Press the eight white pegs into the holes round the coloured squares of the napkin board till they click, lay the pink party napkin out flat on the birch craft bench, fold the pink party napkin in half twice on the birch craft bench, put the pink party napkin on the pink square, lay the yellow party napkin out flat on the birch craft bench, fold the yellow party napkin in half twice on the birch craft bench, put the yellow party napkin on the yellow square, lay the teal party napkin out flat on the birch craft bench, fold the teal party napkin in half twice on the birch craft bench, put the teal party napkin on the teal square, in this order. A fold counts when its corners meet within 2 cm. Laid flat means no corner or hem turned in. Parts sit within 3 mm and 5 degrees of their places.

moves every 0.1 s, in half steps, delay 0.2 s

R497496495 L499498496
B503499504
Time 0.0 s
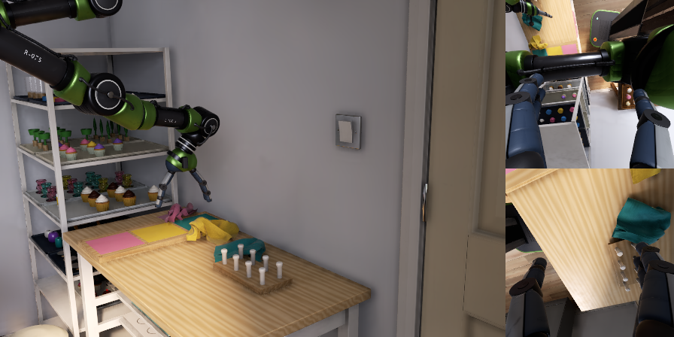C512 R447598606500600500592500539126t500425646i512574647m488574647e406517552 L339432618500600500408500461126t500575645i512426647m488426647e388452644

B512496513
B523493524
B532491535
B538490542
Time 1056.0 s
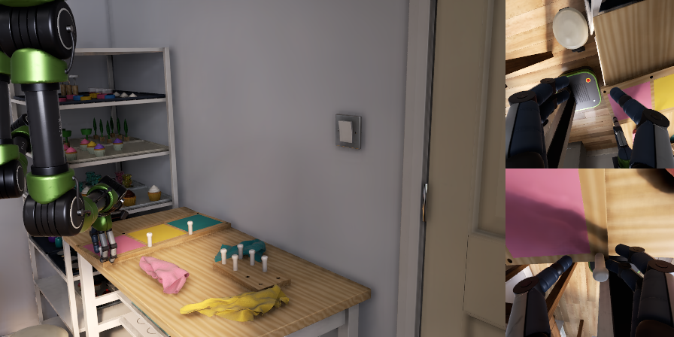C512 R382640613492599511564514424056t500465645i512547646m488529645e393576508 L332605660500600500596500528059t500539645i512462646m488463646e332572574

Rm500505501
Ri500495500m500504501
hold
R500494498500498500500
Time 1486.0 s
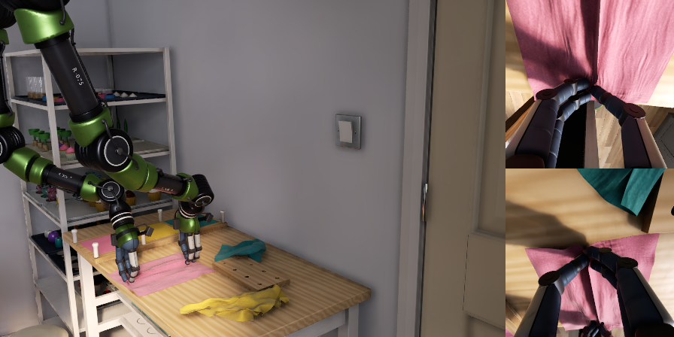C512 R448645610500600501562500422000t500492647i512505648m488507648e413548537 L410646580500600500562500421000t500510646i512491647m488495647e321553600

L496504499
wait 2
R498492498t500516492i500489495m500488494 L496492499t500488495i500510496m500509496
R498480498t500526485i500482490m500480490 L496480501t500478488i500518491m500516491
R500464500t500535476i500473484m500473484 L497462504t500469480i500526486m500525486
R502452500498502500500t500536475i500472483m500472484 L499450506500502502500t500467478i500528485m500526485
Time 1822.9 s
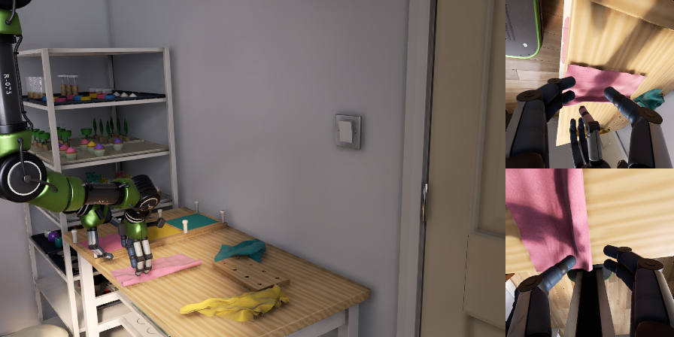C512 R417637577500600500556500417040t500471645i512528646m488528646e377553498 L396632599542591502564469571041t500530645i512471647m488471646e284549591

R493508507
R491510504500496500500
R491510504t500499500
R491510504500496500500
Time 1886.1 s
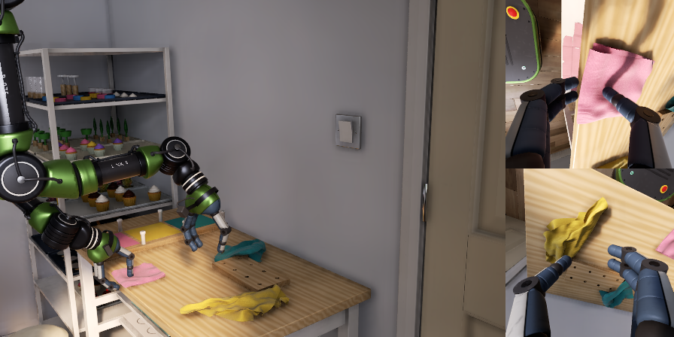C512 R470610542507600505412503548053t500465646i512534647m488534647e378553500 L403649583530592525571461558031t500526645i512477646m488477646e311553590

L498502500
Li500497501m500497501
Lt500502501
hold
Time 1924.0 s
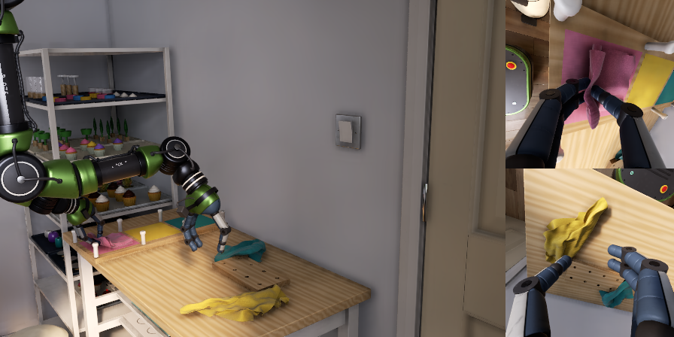C512 R470610542507600505412503548053t500465646i512534647m488534647e378553500 L369639641526590533564458564000t500509647i512493648m488494649e286547569

L496494501t500488494i500509495m500511494
L494492501500498500500t500500497i500497498m500498497
L492492498t500512499i500487499m500486498
L491494496t500515500i500484500m500484499
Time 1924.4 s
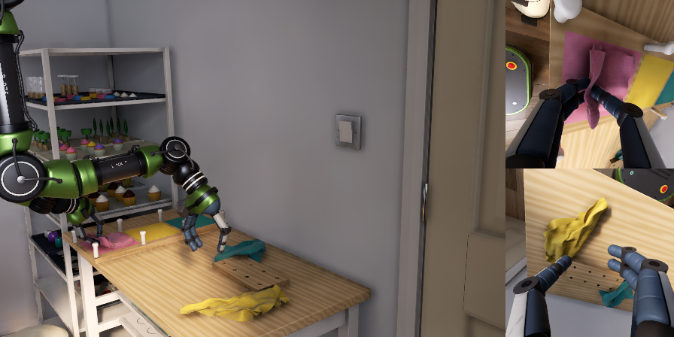C512 R470610542507600505412503548053t500465646i512534647m488534647e378553500 L368639641526591533564458564000t500509646i512493648m488493648e286547569

L489496494t500515501i500485500m500484500
L489498492t500508500i500492500m500492500
L489498492t500502500i500497500
L489498492
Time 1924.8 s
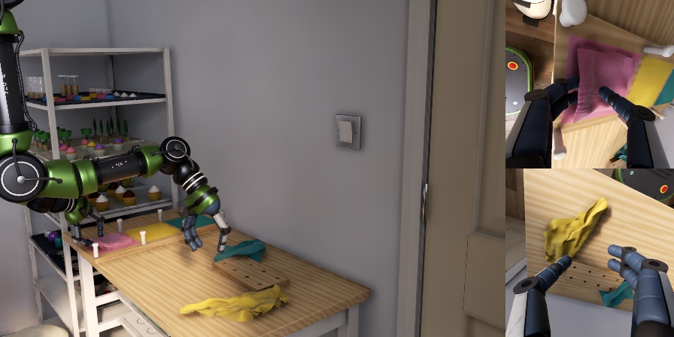C512 R470610542507600505412503548053t500465646i512534647m488534647e378553500 L367638641526591533563458565028t500523646i512478647m488478647e284546568

L490498490
L492498490
L493500493
L495500495
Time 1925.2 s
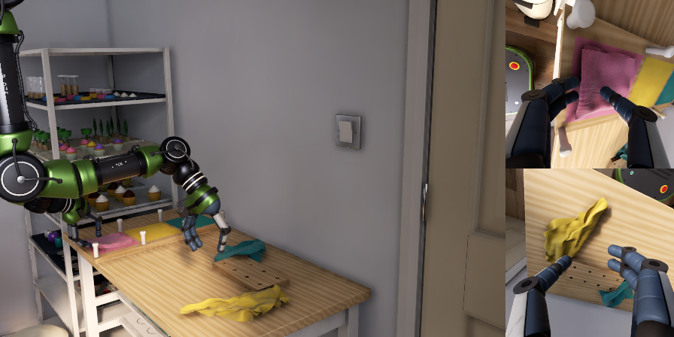C512 R470610542507600505412503548053t500465646i512534647m488534647e378553500 L365638639526591533563458565030t500524646i512476647m488477647e283546567

hold
hold
hold
L498484500
L498470500
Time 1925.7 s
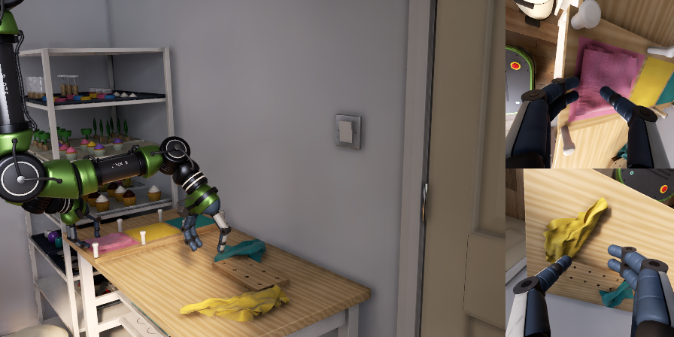C512 R470610542507600505412503548053t500465646i512534647m488534647e378553500 L365638639526591533563458565030t500524646i512476647m488477647e282545567

L502458502498498500500
L507454505494496501500
L517456516489492502500
L529466528485488501500
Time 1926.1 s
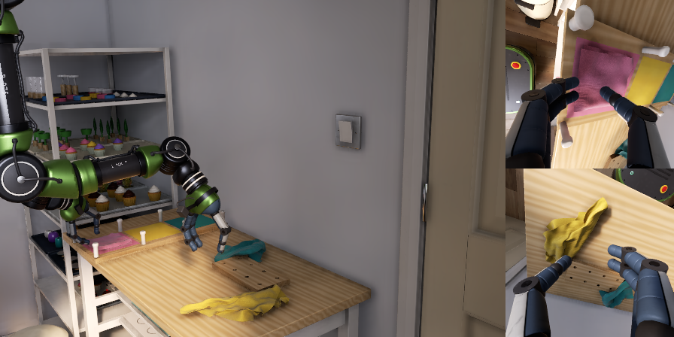C512 R470610542507600505412503548053t500465646i512534647m488534647e378553500 L365634639526591533563458565030t500524646i512476647m488477647e281544565

L540476536481484502500
L545482540477482504500
L551484541475480503500
L553486543475480505500
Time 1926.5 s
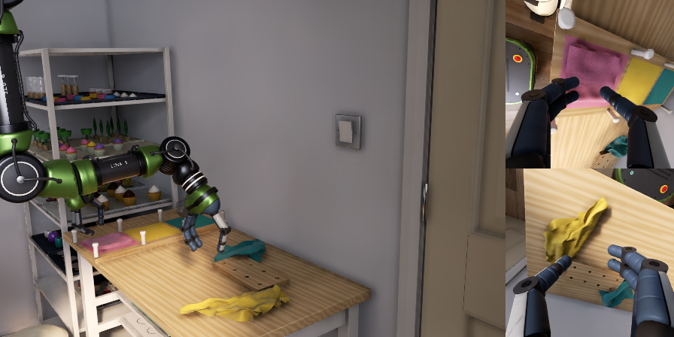C512 R470610542507600505412504548053t500465646i512534647m488534647e378553500 L369628643523593528559463572030t500524646i512476647m488477647e284546567

L549486540477480504500
L540486534481484502500
L526490523485488501500
L514494513
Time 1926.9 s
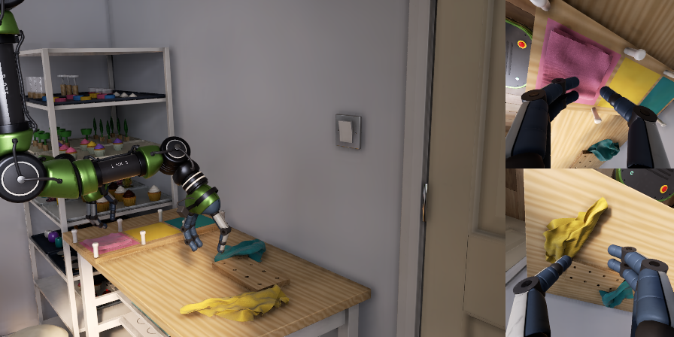C512 R470610542507600505412503548053t500465646i512534647m488534647e378553500 L377626650519597517550475583030t500524646i512476647m488477647e294550574

hold
hold
hold
R495506495498494500500t500503500i500497500m500497500 L500492490500500498500t500503500i500498500m500497500
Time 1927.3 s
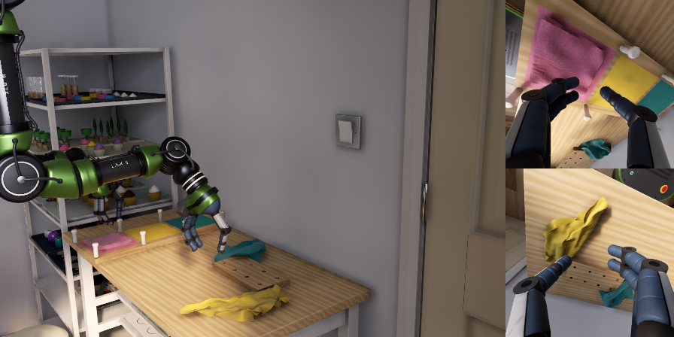C512 R470610542507600505412503548053t500465646i512534647m488534647e378553500 L381625653517598512546481587030t500524646i512476647m488477647e299551577

R489514492498486502500t500508499i500494499m500494499 L502486480501500494500t500510500i500491500m500490500
R482524486498476502500t500503500i500497500m500497500 L504482470504500491500
R477530483497470504500t500510498i500492499m500492499 L505478462505500487500
R476532479495466503500t500498500i500501500m500501500 L505476456505500485500
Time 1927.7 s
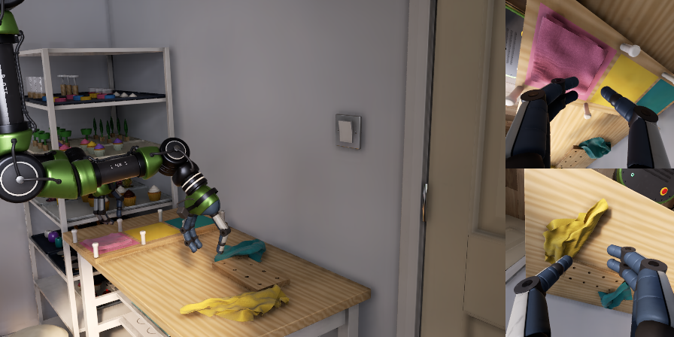C512 R469611542507600505411504545048t500467645i512532646m488532647e377553500 L381624652518598512546481587035t500527646i512474647m488474647e298551577

R476532479495464503500 L507474453505500483500
R476534479495464503500t500495501 L507474453503498482500i500499500
R477534481495462503500 L507474454503498482500
R478534479495464503500 L507474454503500482500
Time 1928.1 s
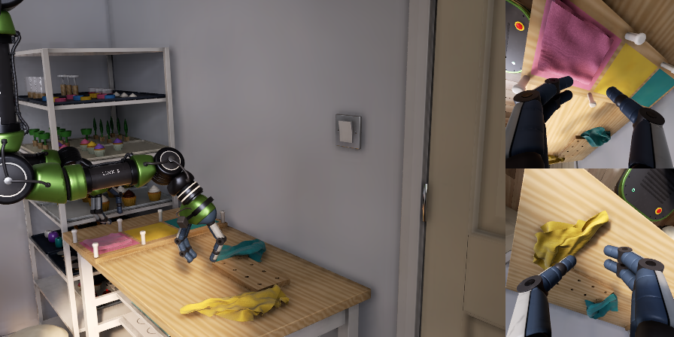C512 R466616539503600503404502527042t500470645i512529646m488529646e373553497 L382620645526595515544474586049t500534646i512468647m488467647e291550574

R477534481495464503500 L507474454503500482500
R481530484496470501500 L505478456500498482500
R484526487496476501500 L503480462494494478500
R488520489496482501500 L502484468487490475500
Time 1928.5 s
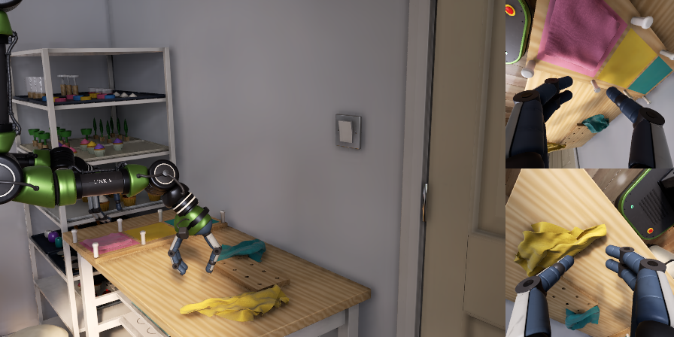C512 R462622535501600501400501506046t500468645i512531646m488531646e369553495 L384616638535592518540468586050t500534646i512467647m488467647e284547574

R489516492496486501500 L503484472483488472500
R489516494496488501500 L503486472481488472500
R491514494496488501500 L503486474479488471500
R491514494496488501500 L503486474479488471500
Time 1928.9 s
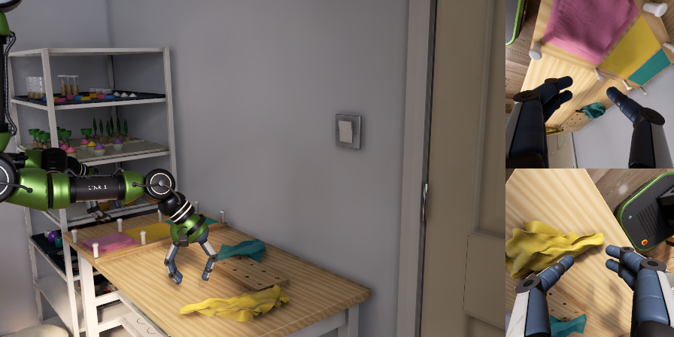C512 R460626534500600498400500494046t500468645i512531646m488531646e367552495 L385613632547587515532468589050t500534646i512467647m488467647e279545573

R491514494496490501500 L501486474479488471500
R491514494495490503500 L501486474479488471500
R493514495496490501500 L501486474479488471500
R493514495496490501500 L503486472481488472500
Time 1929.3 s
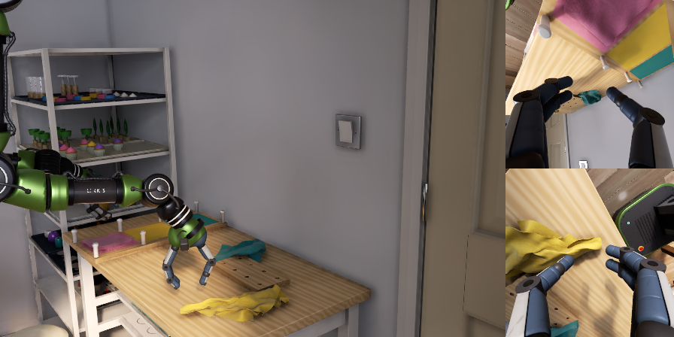C512 R458628533499600495401499487046t500468645i512531646m488531646e367552494 L386610628560580509520475595050t500534646i512467647m488467647e275544572

R493514495496490501500 L503486472481488472500
R493514495496490501500 L503488472479488471500
R493512495496488501500 L503488472479488471500
R493512495498488502500 L505488473479488471500
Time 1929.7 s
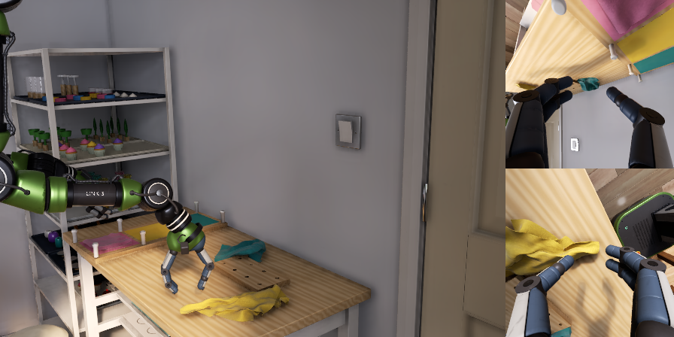C512 R457631532499600493402497481046t500468645i512531646m488531646e367552494 L387608623571570505510483598050t500534646i512467647m488467647e271542572

R493512493498490502500 L505488473481490472500
R493512493496492501500 L505490476482490476500
R495508495496494501500 L502492482487492481500
R496504499 L502494490492496488500
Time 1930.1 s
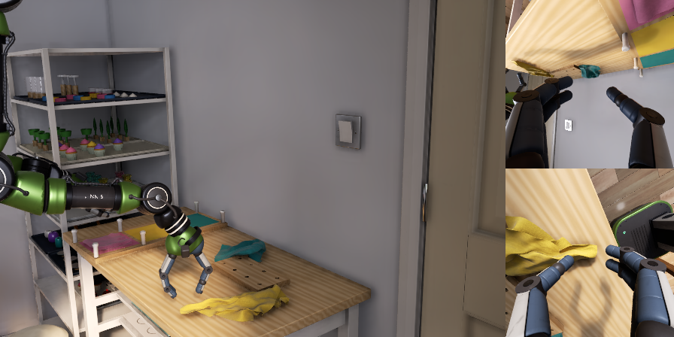C512 R456633531499600491403496475046t500468645i512531646m488531646e366552494 L388606618582557503501494600050t500534646i512467647m488467647e268540574

R498502500 L501496496495498493500
R498500500500498500500 L500498498
hold
hold
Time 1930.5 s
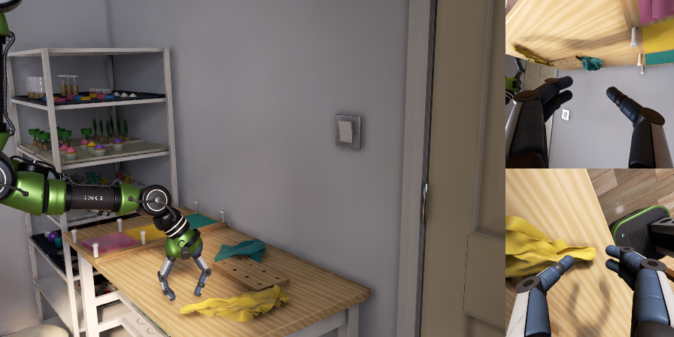C512 R455634530498599489404495473046t500468645i512531646m488531646e366552494 L389604616586550502498500600050t500534646i512467647m488467647e266540576

hold
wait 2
L500502500
hold
hold
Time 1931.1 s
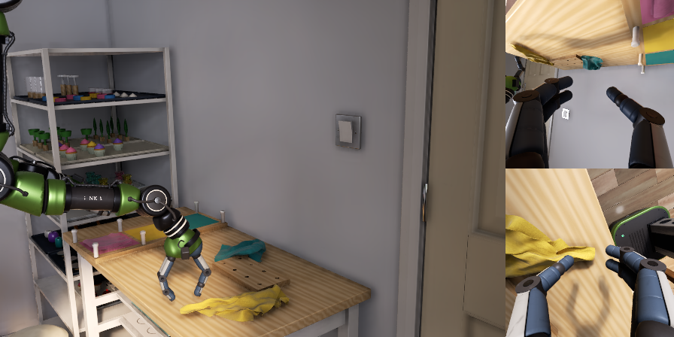C512 R455634530498599489404495472046t500468645i512531646m488531646e366552494 L389604616587550502497500600050t500534646i512467647m488467647e266540576

hold
R500500500
R500504500
R500508502500500502500
R498512502
R498514502499500504500
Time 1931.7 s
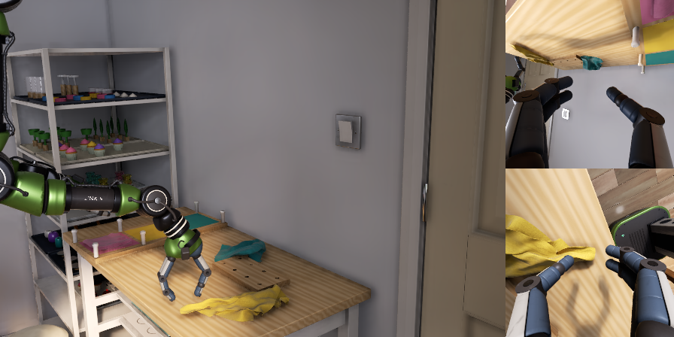C512 R455635530498599489404495472046t500468645i512531646m488531646e366552494 L389605616587550502497500600050t500534646i512467647m488467647e266540576

R500514502
R499514504
R499514504502500502500
R498514502
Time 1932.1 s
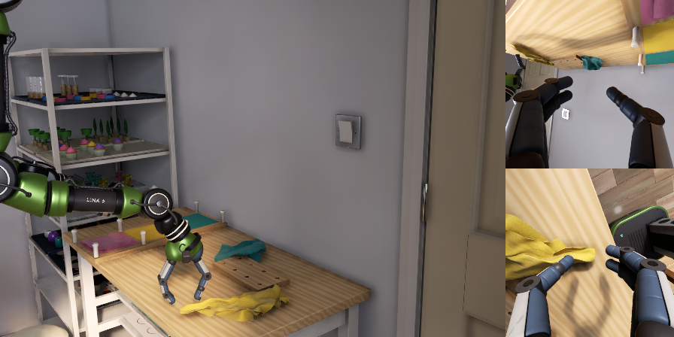C512 R455637531496599488404493472046t500468645i512531646m488531646e368552495 L389605616587550502497500600050t500534646i512467647m488467647e266540576

R498514502502502502500
R498514500500502502500
R498514500
R498514500500500502500
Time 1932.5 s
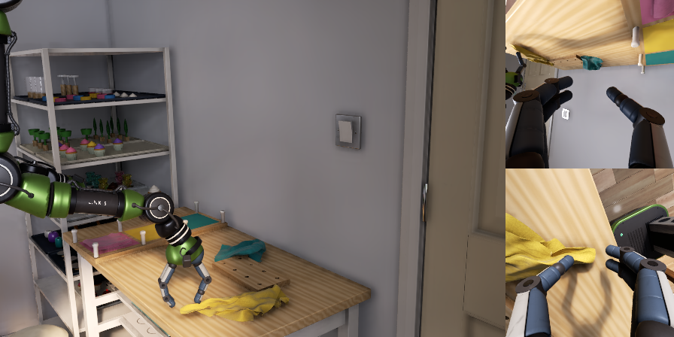C512 R455640531495599489404492472046t500468645i512531646m488531646e369552496 L389605616587550502497500600050t500534646i512467647m488467647e266540576

R498514502
R498514502
R500514500
R498514500
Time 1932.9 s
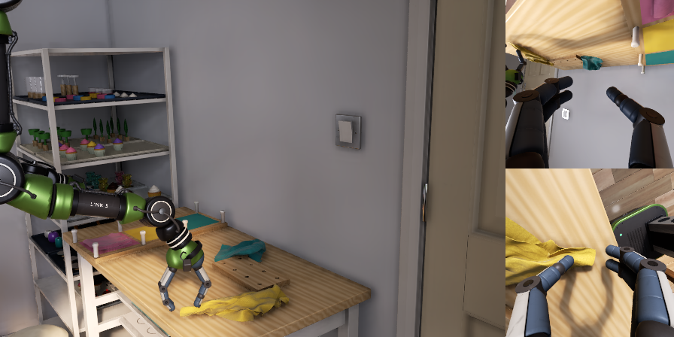C512 R455642531494599489404491473046t500468645i512531646m488531646e370553496 L389605616587550502497500600050t500534646i512467647m488467647e266540576

R500514500
R500514500
hold
hold
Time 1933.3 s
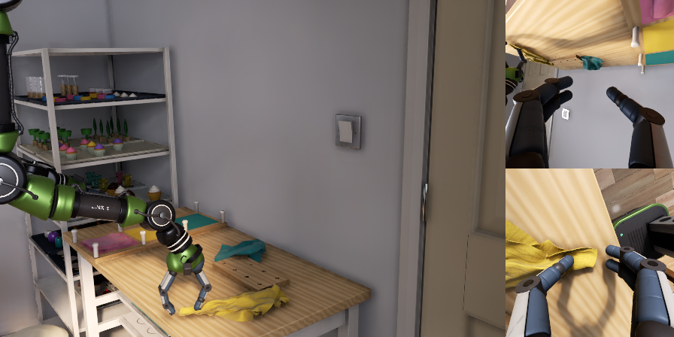C512 R455644531494599489404491473046t500468645i512531646m488531646e371553497 L389605616587550502497500600050t500534646i512467647m488467647e266540576

hold
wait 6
R495504497t500499501
R491502496
R485502493
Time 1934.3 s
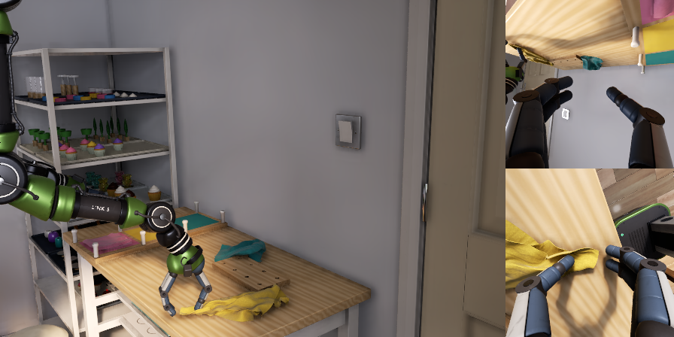C512 R455645531495599489404492472045t500468645i512531646m488531646e371553497 L389605616587550502497500600050t500534646i512467647m488467647e266540576

R479502492
R477502491
R475502491
R476502489
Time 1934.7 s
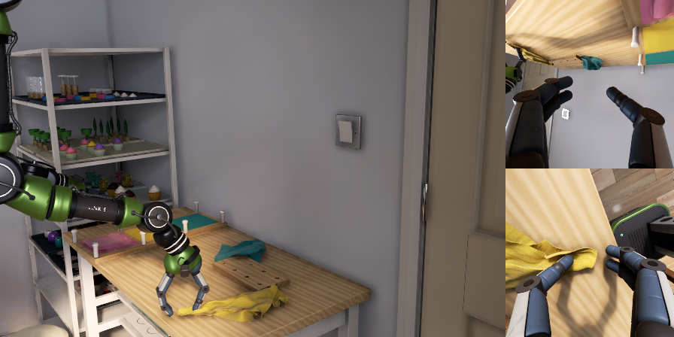C512 R453645531495599489404492472047t500467646i512531646m488531646e370553496 L389605616587550502497500600050t500534646i512467647m488467647e266540576

R476502489t500501500
R476502489498500502500
R474500489t500501499
R475500491
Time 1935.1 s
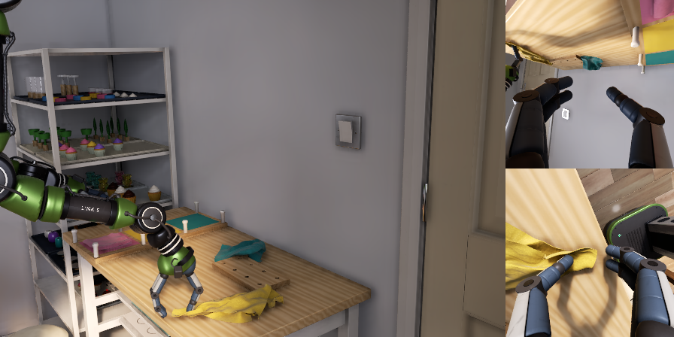C512 R450645529495599489404492473047t500467646i512531646m488531646e367552494 L389605616587550502497500600050t500534646i512467647m488467647e266540576

R481502492t500501499
R487502495t500501500
hold
hold
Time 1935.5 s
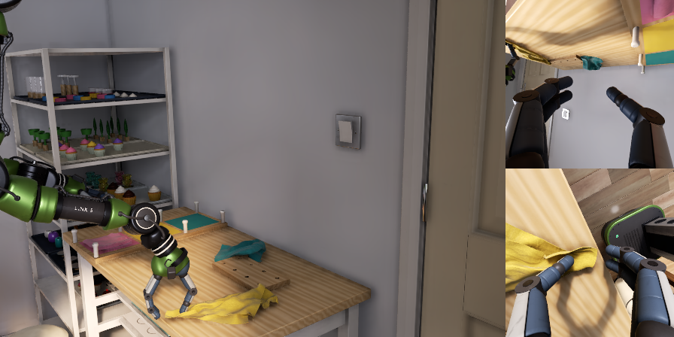C512 R446645528494599488404491473046t500468645i512531646m488531646e364552493 L389605616587550502497500600050t500534646i512467647m488467647e266540576

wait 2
R498502498500500498500
R498502500501500494500t500500501
R496504499504498491500
R496506499505498487500
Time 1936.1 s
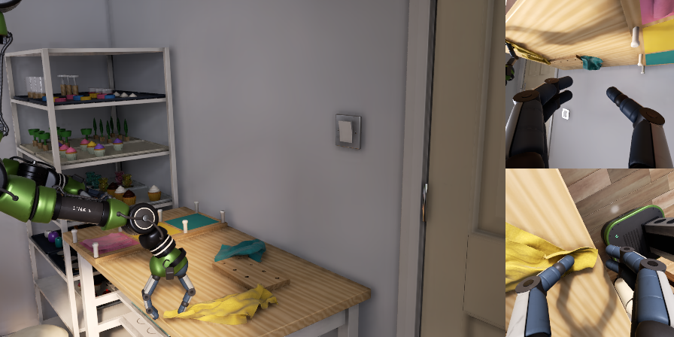C512 R445645528495599488404492473046t500468645i512531646m488531646e363551492 L389605616587550502497500600050t500534646i512467647m488467647e266540576

R496506499505498483500t500499500
R496504499505498483500
R496504501506498481500
R498504502506498481500
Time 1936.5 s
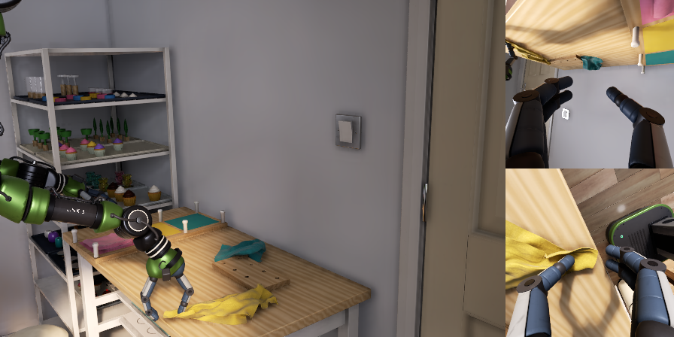C512 R445646528502600490404499472045t500468646i512531646m488531646e360551490 L389605616587550502497500600050t500534646i512467647m488467647e266540576

R496504499506498481500
R496506499506496481500
R494508499506496481500
R494508499506498481500
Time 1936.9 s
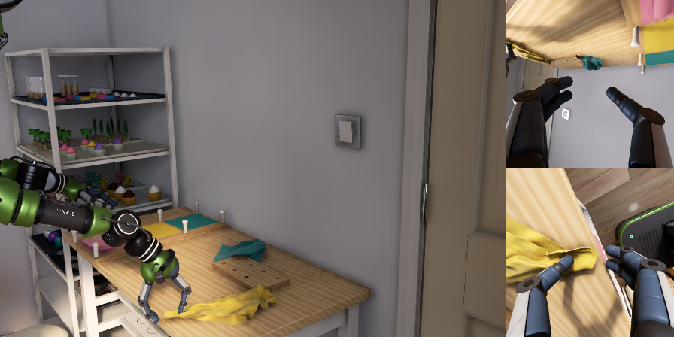C512 R445646528513599494405510471046t500468646i512531646m488531646e357550488 L389605616587550502497500600050t500534646i512467647m488467647e266540576

R496508499506498481500
R498510498506498481500
R496510497506498481500
R496510499506498481500
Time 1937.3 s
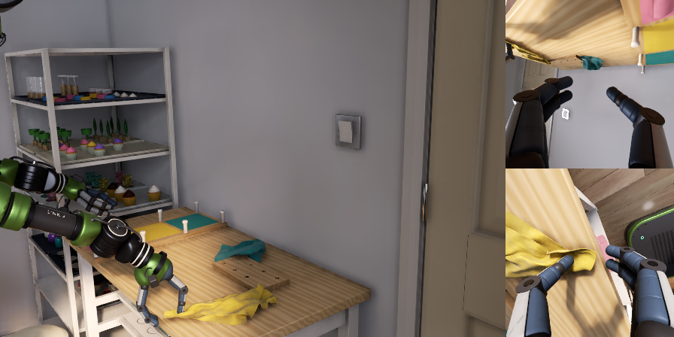C512 R444647528524597497407522470046t500467646i512531646m488531646e355549485 L389605616587550502497500600050t500534646i512467647m488467647e266540576

R496508499505498483500t500501500
R498504500505498485500
hold
hold
